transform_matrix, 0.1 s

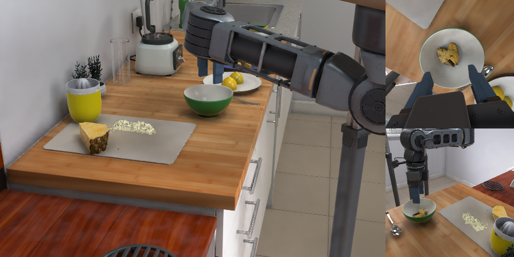R 253 -673 122, 0 0 -100, 2 -100 0, 67. Camera 1098 613 648, -47 -78 -41, -85 52 0
matrix: 1.000 0.018 -0.001 0.253 0.018 -1.000 -0.001 -0.673 -0.001 0.001 -1.000 0.122; gripper: 0.067

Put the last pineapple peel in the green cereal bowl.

matrix: 1.000 0.019 0.000 0.248 0.019 -1.000 0.000 -0.658 0.000 0.000 -1.000 0.165; gripper: 0.079
